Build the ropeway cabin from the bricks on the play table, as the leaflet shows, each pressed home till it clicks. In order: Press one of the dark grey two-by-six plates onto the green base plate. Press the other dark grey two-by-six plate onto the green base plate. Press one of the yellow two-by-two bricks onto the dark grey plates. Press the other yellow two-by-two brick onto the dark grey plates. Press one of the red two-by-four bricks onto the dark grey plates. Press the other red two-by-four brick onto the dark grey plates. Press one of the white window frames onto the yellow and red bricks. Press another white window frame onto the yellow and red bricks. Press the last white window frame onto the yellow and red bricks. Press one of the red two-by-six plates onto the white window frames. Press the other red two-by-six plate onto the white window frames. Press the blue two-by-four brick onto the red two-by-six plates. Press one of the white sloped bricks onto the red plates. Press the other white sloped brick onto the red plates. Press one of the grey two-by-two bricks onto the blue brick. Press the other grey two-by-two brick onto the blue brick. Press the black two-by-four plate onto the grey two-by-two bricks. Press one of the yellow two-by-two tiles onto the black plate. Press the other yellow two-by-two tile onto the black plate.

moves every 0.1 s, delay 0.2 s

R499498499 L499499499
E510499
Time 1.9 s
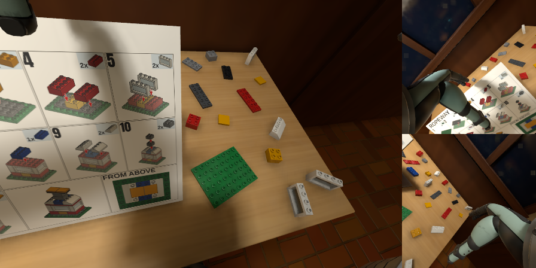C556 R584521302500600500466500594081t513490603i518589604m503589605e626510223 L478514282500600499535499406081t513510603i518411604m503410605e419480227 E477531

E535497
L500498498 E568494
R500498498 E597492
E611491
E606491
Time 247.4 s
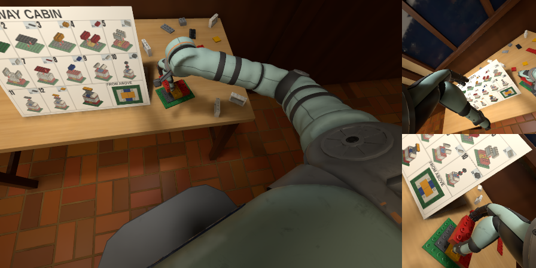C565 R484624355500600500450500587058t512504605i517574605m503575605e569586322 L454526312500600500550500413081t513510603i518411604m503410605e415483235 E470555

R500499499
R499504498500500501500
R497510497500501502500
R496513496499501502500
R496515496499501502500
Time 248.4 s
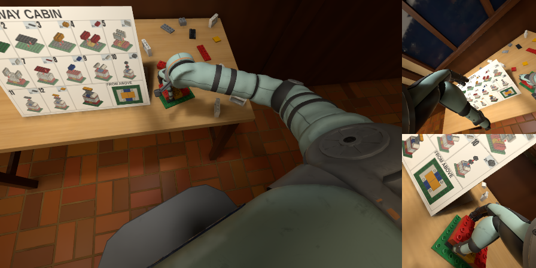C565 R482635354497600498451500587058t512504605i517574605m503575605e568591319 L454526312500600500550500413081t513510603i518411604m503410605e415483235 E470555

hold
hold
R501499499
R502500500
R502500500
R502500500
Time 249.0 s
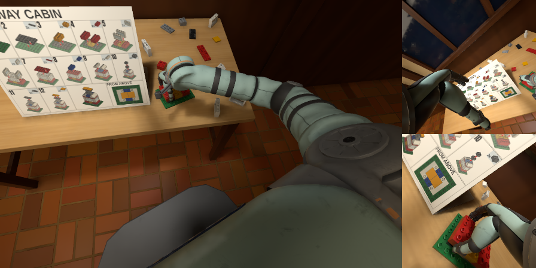C565 R483636354497600499451500587058t512504605i517574605m503575605e568592318 L454526312500600500550500413081t513510603i518411604m503410605e415483235 E470555

hold
hold
Rt502517499m500495500
hold
hold
hold
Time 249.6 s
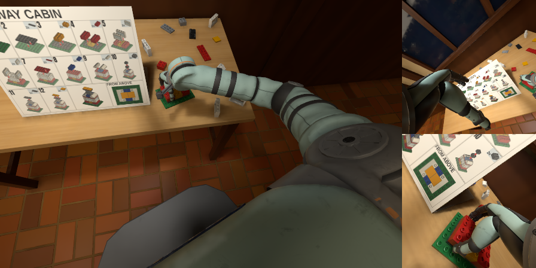C565 R483637354497600499451500587058t512504605i517574605m503575605e569592318 L454526312500600500550500413081t513510603i518411604m503410605e415483235 E470555

R500499500
R500500500
R500501499
R501502498
R501502498
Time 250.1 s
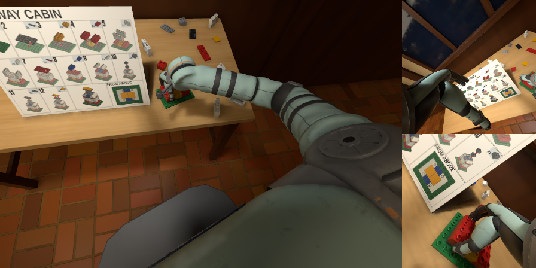C565 R483637355497600499451500587058t512504605i517574605m503575605e569592318 L454526312500600500550500413081t513510603i518411604m503410605e415483235 E470555

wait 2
R500503499t501526497i500481498m500490499
R500504499t502535494i500475497m500487499
R500504499t502536493
R500506499t503537492i500475496m500487498
R500507499
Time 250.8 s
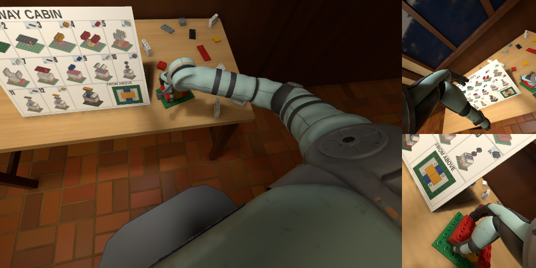C565 R483638355497600499451499587057t512504605i517574605m503574605e569592318 L453526312500600500550500413081t513510603i518411604m503410605e415484236 E470555

R500507499
R501508499
R501509499
hold
hold
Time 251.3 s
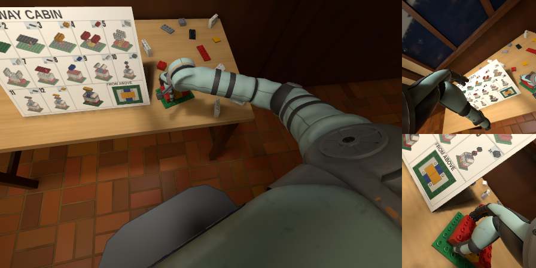C565 R483639356497600499452499587057t512504604i518573605m503573605e568593318 L453526312500600500550500413081t513510603i518411604m503410605e414484236 E470555

R501505499t502529496i499482498m500491499
R501503499t500510500i500494500m500497500
R500502499t500499500i500501500m500501500
R500501498t500499500m500501500
R501501498t500499500i500502500m500502500
Rt500498500i500502500m500502500
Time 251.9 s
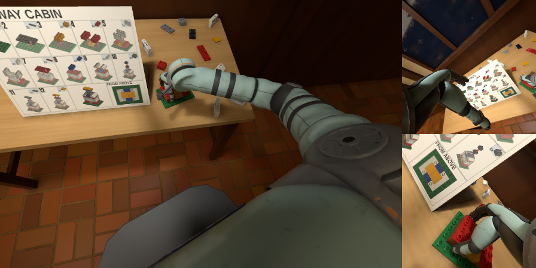C565 R483639355497600499451500587059t512502604i518574605m503574605e568593318 L453526312500600500550500413081t513510603i518411604m503410605e415484236 E470555

Rt500495500i500505500m500505500
R500497498t500491500i500510500m500510500
R500494499t500494500i500508500m500508500
R500491499
R500486499m500501500
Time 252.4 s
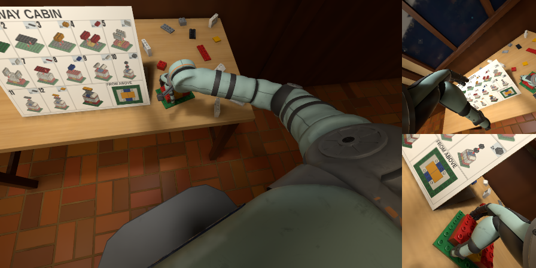C565 R483639355497600499452500587072t512496604i518580605m503580605e569593317 L454526312500600500550500413081t513510603i518411604m503410605e415483235 E470555

R500483499t500501500
R501488499
hold
hold
hold
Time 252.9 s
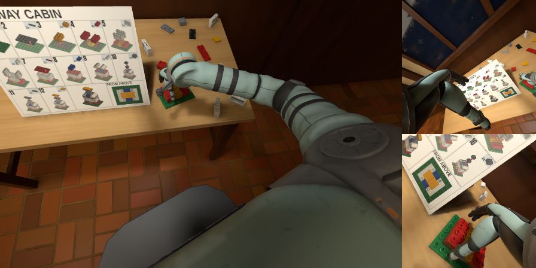C565 R484633355497600499451500587079t512494604i518585605m503585605e569591319 L454526312500600500550500413081t513510603i518411604m503410605e415483235 E470555

hold
R503497498501498500500t501504500i500496500m500496500
R507495496501496499500t501510500i500490500m500491500
R513492494501492499500t500513500i500487500m500487500
R519490494501489499500t500513500i500488500m500487500
R525489493500487499500t500503500i500494500
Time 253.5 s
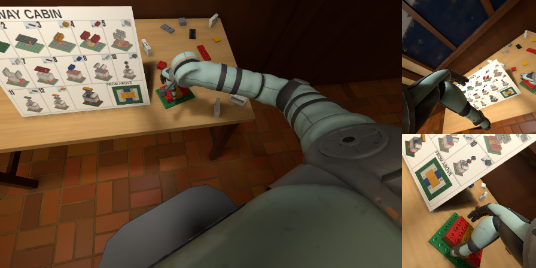C565 R486632354498600499447499585066t513500604i518578605m503579605e571590319 L454526312500600500550500413081t513510603i518411604m503410605e415483235 E470555

R528489491500485498500t500511500i500493500m500497500
R528491491501483499500t500503500i500498500m500499500
R528495492500483499500t500505500i500497500m500498500
R527498493500483499500t501517497i499488498m500492499
R526500493500483500500t500501500i500499500m500499500
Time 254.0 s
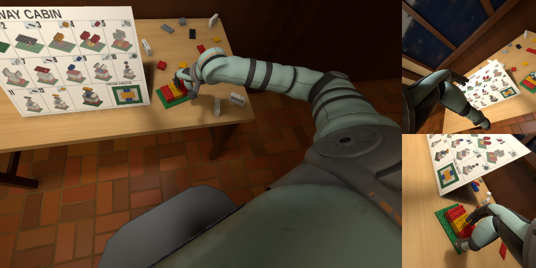C565 R500628350500600501426499567044t513512604i518567605m503569605e588580317 L453526312500600500550500413081t513510603i518411604m503410605e415483235 E470555

R525501492499483500500t501511498i500493499m500496499
R525501491499483500500t499492501i500505501m500501501
R526500491500483499500
R526499492500483499500
R526500492499483500500t500496500i500502500
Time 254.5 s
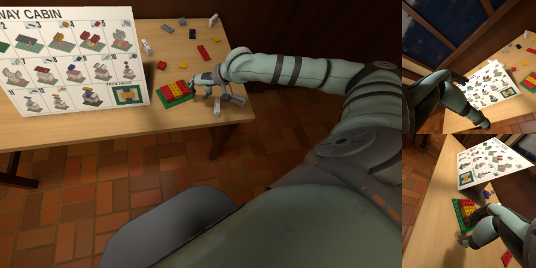C565 R514629346500600501408500540032t513519604i518562605m503565605e601567313 L453526312500600500550500413081t513510603i518411604m503410605e414484235 E470555

R524500493499483500500
R520499494500485500500
R517499494500488500500
R513499495500492500500
R508499496500495500500
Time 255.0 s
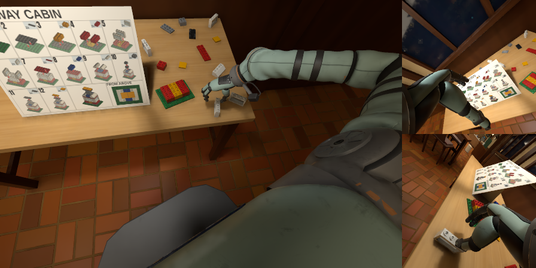C565 R527629343500600501401500511040t512513604i517566605m503566605e608557309 L453526312500600500550500413081t513510603i518411604m503410605e414484235 E470555

R504498498499497499500
R501498499
R499498499500500500500
hold
hold
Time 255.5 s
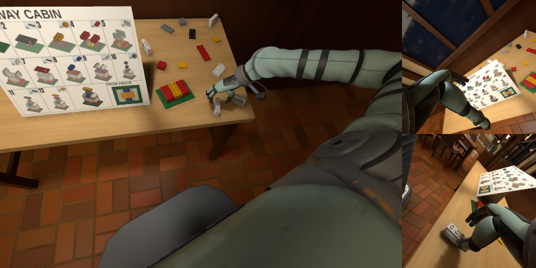C565 R530629342500600500400500504040t512513604i517566605m503566605e610555308 L453526312500600500550500413081t513510603i518411604m503410605e414484235 E470555

R501504499
R501509500
R501511500
R500510499
R500508499
R500505499
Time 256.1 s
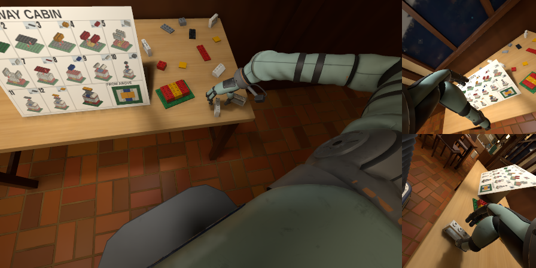C565 R530633342500600500400500504040t512513604i517566605m503566605e609558308 L453526312500600500550500413081t513510603i518411604m503410605e414484235 E470555

R500502498
hold
hold
hold
Rt500505500i500495500m500495500
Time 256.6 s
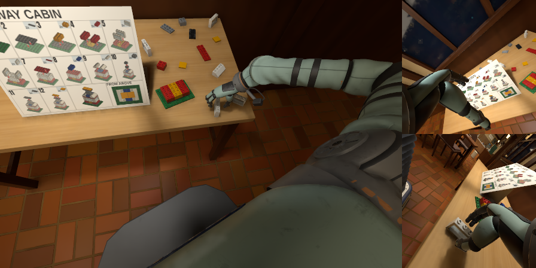C565 R530636342500600500400500504040t512513604i517566605m503566605e609560308 L453526312500600500550500413081t513510603i518411604m503410605e414484235 E470555

hold
Rt500505500m500495500
Rt500504500i500495500m500495500
Rt500504500i500495500m500495500
Rm500494500
Rt500504500i500495500m500494500
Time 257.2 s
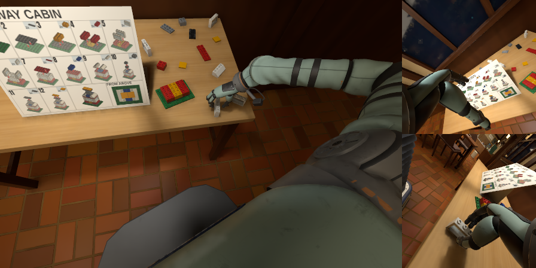C565 R530636342500600500400500504028t513518604i517559605m503559605e609560308 L453526312500600500550500413081t513510603i518411604m503410605e414484235 E470555

Rt500504500i500495500m500494500
Rt500504500i500495500m500494500
Rt500504500i500495500m500494500
Rt500504500i500495500m500494500
Rt500499500i500495500m500499499
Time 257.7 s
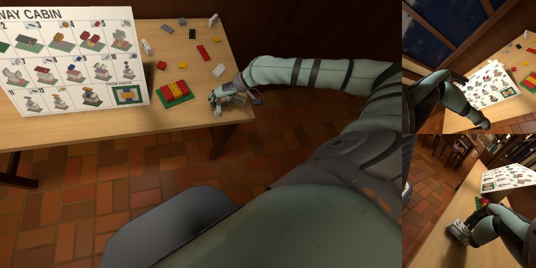C565 R530636342500600500400500504015t513523604i517552605m503550606e609560308 L453526312500600500550500413081t513510603i518411604m503410605e414484235 E470555

Rt500502500i500499500m500498499
Rt500508498i500497498m500497498
Rt501514496i500495497m500496498
Rt501515495i500492497m500495498
hold
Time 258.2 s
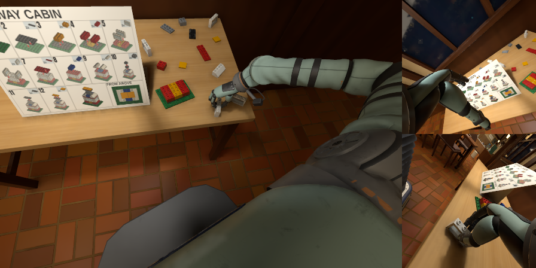C565 R530636342500600500400500504012t513524605i517549605m503548606e609560308 L453526312500600500550500413081t513510603i518411604m503410605e414484235 E470555

Rm501494498
Ri499491497
hold
hold
R500493499
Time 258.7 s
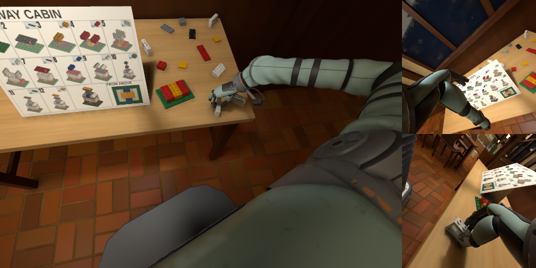C565 R530636342500600500400500504011t513526604i518549605m504548606e609560308 L453526312500600500550500413081t513510603i518411604m503410605e414484235 E470555

R499488500
R496483502500502500500
R491479504500505500500
R485480506500509500500
R479482509500512500500
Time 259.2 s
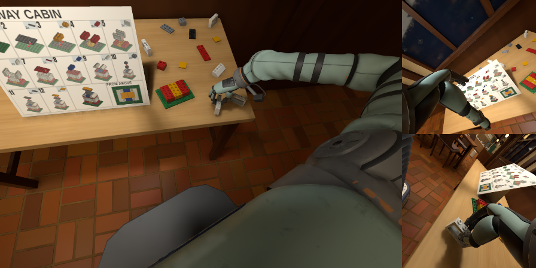C565 R529631343500600500400500506011t513525604i517549605m504548606e609558308 L453526312500600500550500413081t513510603i518411604m503410605e414484235 E470555

R474485511500515500500
R471488512500517500500
R471490512501517501500
R472491512501517500500
R472493512501517500500
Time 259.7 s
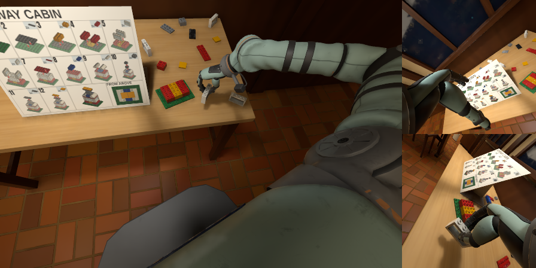C565 R516623349500600500405500532011t513525604i517549605m504548606e604558314 L453526312500600500550500413081t513510603i518411604m503410605e414484235 E470555

R472496512501517501500
R472500512501517501500
R471502512502518500500
R471503512502518500500
R473503512502517500500
